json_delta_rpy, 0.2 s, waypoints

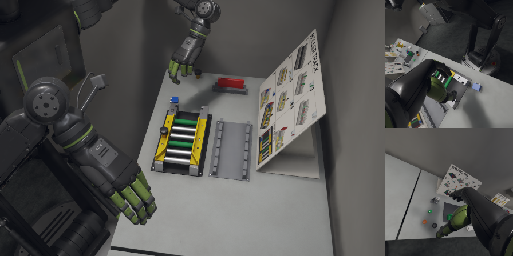R 487 -228 373, 0 0 -100, 100 0 0, 96, tips 15 -12 123, 21 106 124, 4 106 125, -13 107 122, -28 104 102. L 268 390 156, -1 -1 -100, 20 98 -1, 44, tips 15 -17 124, 24 -76 125, 6 -76 125, -10 -40 66, -22 -39 59. Base. Camera 807 -580 991, -33 64 -70, 88 47 1

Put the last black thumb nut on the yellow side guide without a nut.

{"right": {"position": {"x": 0.3, "y": -0.3, "z": -0.3}}, "left": {"position": {"x": -4.9, "y": 31.2, "z": -7.1}, "rotation": {"roll": 0.3, "pitch": -0.2, "yaw": 22.5}, "grip": 0.45, "thumb": {"thumb_x": -0.2, "thumb_y": -0.1, "thumb_z": 0.0}, "index": {"index_x": 0.0, "index_y": 0.1, "index_z": 0.0}, "middle": {"middle_x": -0.7, "middle_y": -0.1, "middle_z": -0.1}, "ring": {"ring_x": 0.0, "ring_y": 0.0, "ring_z": 0.1}, "little": {"little_x": 0.2, "little_y": 0.0, "little_z": 0.0}}, "base": {"forward": 0.0, "left": -0.1, "turn_left": 0.0}}
